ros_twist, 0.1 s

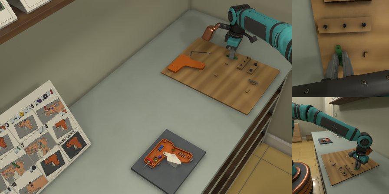R 796 -257 21, 0 0 -100, -51 86 0, 11. Camera -65 717 1060, 60 -34 -73, -53 -85 -4

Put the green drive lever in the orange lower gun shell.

twist: {linear: {x: -0.005, y: -0.002, z: -0.001}, angular: {x: 0.00, y: 0.03, z: 0.02}}
gripper: {position: 0.008}
